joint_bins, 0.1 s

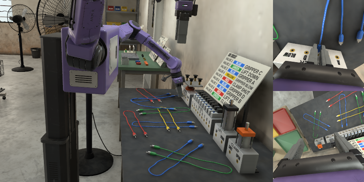R joints 170 32 42 105 5 -109 78, 391 -163 459, 0 0 -100, 0 100 0, 94. L joints 132 74 14 96 -77 -47 38, 487 507 43, 27 4 -96, -16 99 0, 12. Torso joints 829. Base. Camera 305 -1079 541, -6 95 -30, 100 8 5

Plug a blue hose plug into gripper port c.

128 128 128 128 128 128 128 255 127 127 129 127 129 129 128 0 128 128 128 128
